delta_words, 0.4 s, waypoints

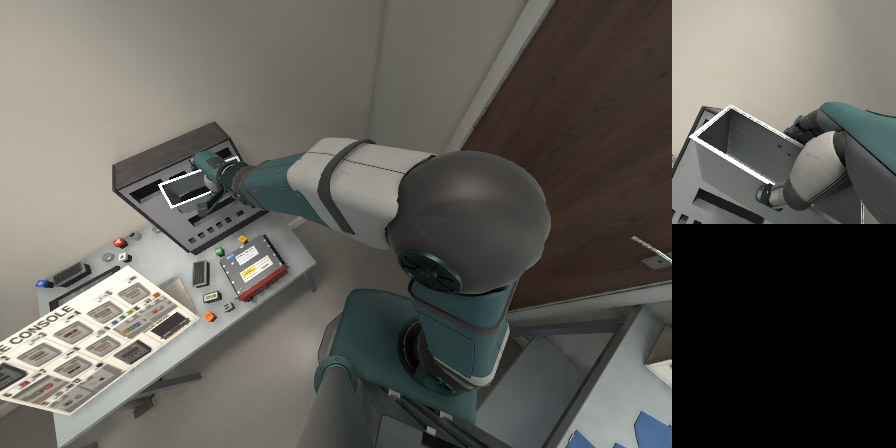R -331 450 362, -55 83 13, -49 -44 76, 51, tips 15 13 124, 21 79 125, 4 79 125. Base. Head 20 62. Camera 880, 0 88 47, 100 0 0

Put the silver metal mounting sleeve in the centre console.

R left 37 down 44 away 15 tipaway 12 ccw 2 tipleft 10 close 15t501529494i500482497m500487496 B500500499
